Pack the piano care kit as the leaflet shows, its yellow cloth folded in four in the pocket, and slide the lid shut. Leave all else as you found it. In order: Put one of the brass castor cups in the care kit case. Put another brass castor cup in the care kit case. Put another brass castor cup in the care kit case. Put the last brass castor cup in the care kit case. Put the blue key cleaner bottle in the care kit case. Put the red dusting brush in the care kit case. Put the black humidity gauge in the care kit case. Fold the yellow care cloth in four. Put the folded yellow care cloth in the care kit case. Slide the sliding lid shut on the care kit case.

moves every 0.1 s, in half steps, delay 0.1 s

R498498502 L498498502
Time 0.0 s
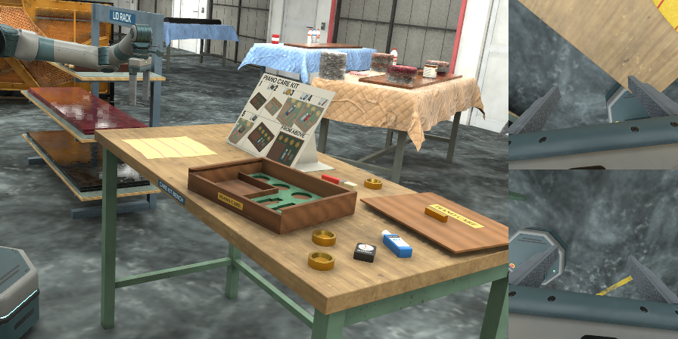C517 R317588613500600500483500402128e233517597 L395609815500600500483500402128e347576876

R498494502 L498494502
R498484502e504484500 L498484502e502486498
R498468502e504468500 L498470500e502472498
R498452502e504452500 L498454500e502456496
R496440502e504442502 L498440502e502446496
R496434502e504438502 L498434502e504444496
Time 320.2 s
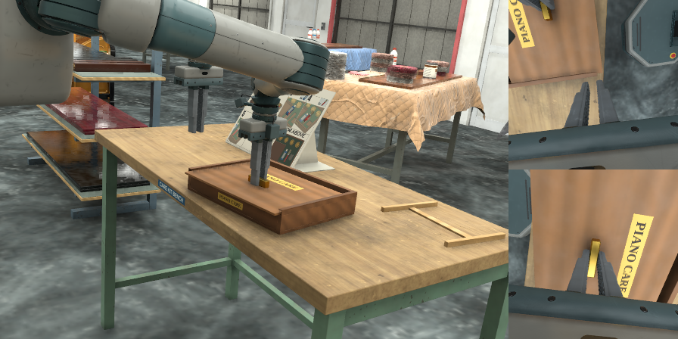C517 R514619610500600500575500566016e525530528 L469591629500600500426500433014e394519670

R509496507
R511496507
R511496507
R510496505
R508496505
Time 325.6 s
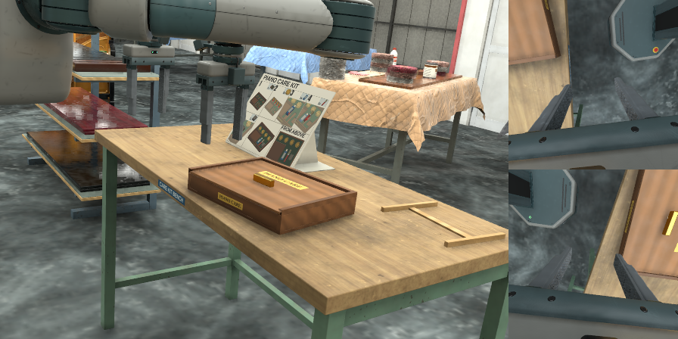C517 R490579561500600500575500566080e537509491 L437579620500600500426500433080e374514677

done
